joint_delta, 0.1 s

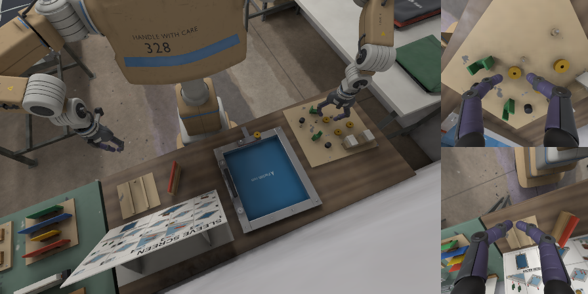R joints 93 55 -98 138 -85 -4 95, 260 -310 162, 0 0 -100, 20 98 0, 4, tips 0 -11 146, 0 10 146. L joints 64 81 -93 99 -61 -8 -19, 257 520 45, 0 0 -100, 58 82 0, 41, tips 0 29 146, 0 -29 146. Torso joints 631. Base. Camera 648 37 836, -41 2 -91, 21 98 -7

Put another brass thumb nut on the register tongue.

R500500500500500500500501i500500500 L494495497494509498499495t500496500i500504500 B500500500
